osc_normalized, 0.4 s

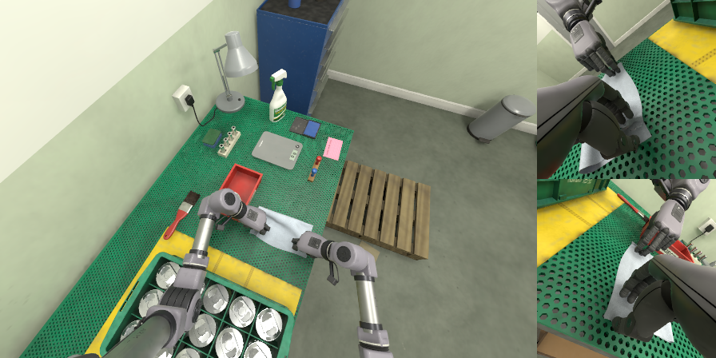R 329 -115 16, 1 5 -100, 36 93 5, 31, tips 15 22 124, 22 68 126, 5 68 126, -11 40 66, -27 38 60. L 390 74 17, -2 -5 -100, 23 97 -6, 27, tips 15 -26 124, 22 -68 125, 5 -68 125, -11 -40 66, -27 -37 60. Base. Head 6 63. Camera 222 7 823, 44 5 -89, 11 -99 0

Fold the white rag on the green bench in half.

[-0.002, -0.012, 0.072, 0.000, 0.000, 0.000, 0.82, 0.011, 0.131, -0.030, -0.008, -0.065, -0.018, 0.000, -0.060, -0.026, 0.001, 0.000, -0.011, 0.001, 0.000, -0.013, 0.005, 0.009, 0.068, 0.000, 0.000, 0.000, 0.57, 0.003, -0.043, -0.011, -0.001, 0.014, -0.002, 0.000, 0.015, -0.004, 0.000, 0.000, 0.000, 0.000, 0.000, 0.000, 0.000, 0.000, 0.000, 0.000, 0.000]
